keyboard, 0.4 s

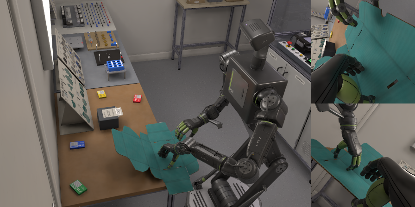R 199 1223 1324, -51 80 -33, -67 -61 -43, 56, tips 15 8 124, 21 79 125, 4 80 125, -12 80 122, -28 82 109. L 109 1258 1189, -37 92 -14, 25 -5 -97, 63, tips 15 -8 125, 18 -86 125, 4 -86 125, -12 -87 121, -27 -87 110. Base. Camera 1278, 2 60 80, 100 -4 0

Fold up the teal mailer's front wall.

R> a43 r15 s10 i5 l8 x52 thumb 2 35 -9 index 0 -18 -3 middle 0 -9 -2 ring 0 -3 0 little 0 -3 0 L> a1 f1 s1 i1 l7 index 1 -1 0
